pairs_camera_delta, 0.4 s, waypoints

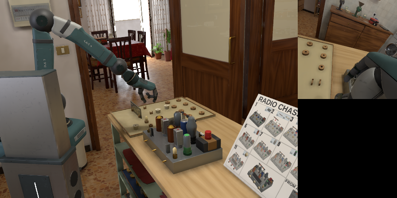R 3 6 1341, 11 80 59, 99 -5 -12, 17, tips 15 24 124, 15 69 126, 7 44 74. Base. Camera 1422, -8 -94 -32

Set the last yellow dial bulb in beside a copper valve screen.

position x=-17 y=-3 z=+90 rotation rx=+0.5 ry=-9.4 rz=-2.8 grip=-1 thumb thumb_x=+0 thumb_y=+0 thumb_z=+0 index index_x=+0 index_y=+0 index_z=-1 middle middle_x=+0 middle_y=+0 middle_z=+0 | base forward=+0 left=+0 turn_left=+0.0
